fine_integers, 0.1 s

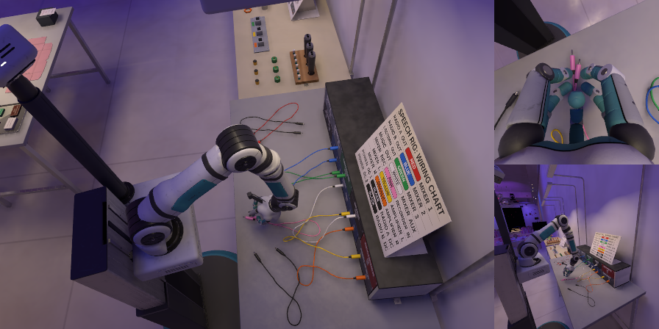R 384 123 918, -44 28 -85, 90 10 -43, 25, tips 0 -24 147, 23 -8 147, 9 13 146, 12 -17 93, -15 -5 146. Base. Camera 360 -472 2225, 2 54 -84, 96 -23 -13
38357,12261,91789,-18083,-18709,1412,2493,0,-2448,14690,2296,-786,14662,917,1282,14632,1237,-1716,9295,-1548,-521,14645,0,0,0

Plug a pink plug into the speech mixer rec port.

34728,13836,90345,-17157,-18892,1714,2473,0,-2468,14681,2274,-784,14657,918,1265,14633,1190,-1671,9302,-1532,-528,14646,-1,1,0
